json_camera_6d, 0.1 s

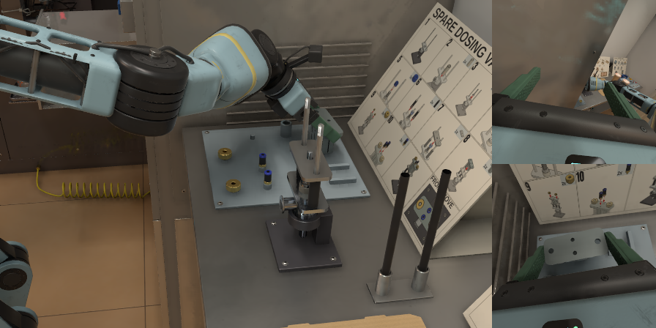R 147 -82 1151, 66 50 56, 26 55 -80, 100. L -339 -618 1073, 90 35 -25, -40 46 -80, 110. Base. Camera 646, 2 -83 -56
{"right": {"position": [0.147, -0.082, 1.151], "rotation": [0.706, -0.670, -0.231, 0.256, 0.545, -0.798], "gripper": 0.100}, "left": {"position": [-0.339, -0.618, 1.073], "rotation": [0.170, -0.817, -0.551, -0.397, 0.455, -0.797], "gripper": 0.110}, "base": [0.000, 0.000, 0.000]}

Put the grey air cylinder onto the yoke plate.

{"right": {"position": [0.134, -0.092, 1.121], "rotation": [0.704, -0.671, -0.234, 0.256, 0.547, -0.797], "gripper": 0.090}, "left": {"position": [-0.340, -0.619, 1.073], "rotation": [0.169, -0.817, -0.551, -0.397, 0.456, -0.797], "gripper": 0.110}, "base": [0.000, 0.000, 0.000]}
